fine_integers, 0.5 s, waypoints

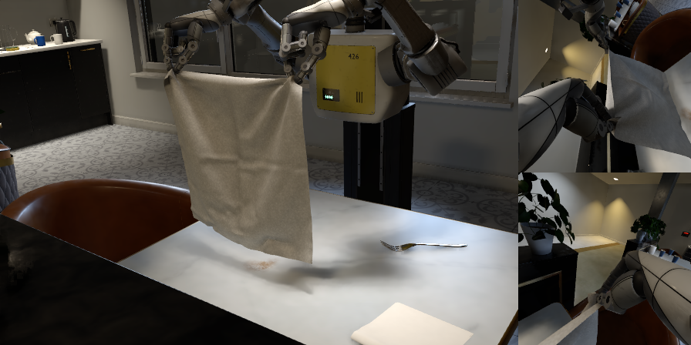R 827 -19 431, 49 0 -87, 44 -87 24, 0, tips 17 43 134, 18 56 134, 7 48 68, -11 46 60. L 826 306 429, 48 -1 -88, -30 94 -17, 0, tips 17 -42 133, 22 -57 134, 7 -49 68, -11 -47 60. Camera 1631 878 588, -72 -61 -33, -62 78 -6
82657,-1867,43138,28229,7541,7353,0,1736,4303,13352,1813,5613,13439,705,4846,6800,-1103,4638,6005,82615,30555,42903,-4588,26024,-1285,0,1727,-4243,13342,2165,-5668,13449,733,-4882,6766,-1066,-4707,6024

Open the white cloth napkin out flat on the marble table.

87060,-1933,43138,27833,7399,8264,0,1969,6268,12491,2111,3842,12595,698,4768,6848,-1099,4595,6026,86894,30646,43103,-4504,25368,-1273,0,1935,-6184,12527,2120,-3799,12551,731,-4886,6760,-1065,-4715,6026
